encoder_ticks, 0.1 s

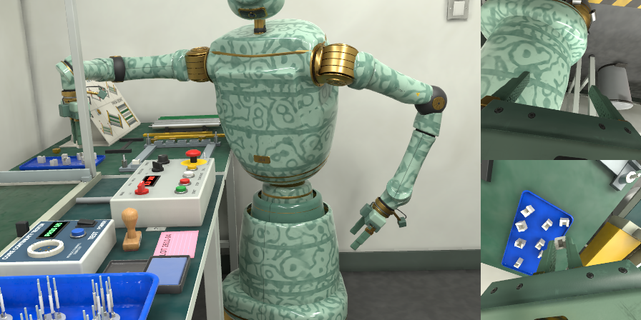R joints 98 77 -77 103 126 -116 -99, 498 -445 848, 1 -1 -100, 30 95 -1, 19. L joints -48 43 -19 96 141 -21 30, 28 258 485, 23 -59 -78, 93 37 -1, 110. Torso joints 169. Base. Camera 1510 812 1165, -81 -53 -25, -54 84 -4
3165,2922,1169,3215,3487,732,927,19,1500,2541,1833,3137,3653,1805,2394,110,169,0,0,2048

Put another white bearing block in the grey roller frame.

3160,2922,1172,3344,3504,733,971,10,1500,2541,1833,3137,3653,1805,2394,110,169,0,0,2048
